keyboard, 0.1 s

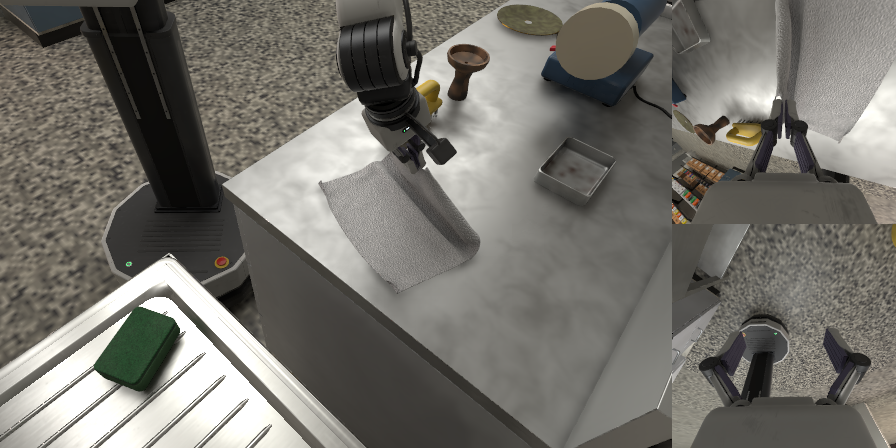R -723 467 281, 0 100 0, -100 0 -4, 96. L 133 443 487, 38 90 22, -78 44 -45, 2. Camera 566, 3 78 63, 100 -3 0

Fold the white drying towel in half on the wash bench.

R> s1 L> a14 f12 s9 i1 l2 x2
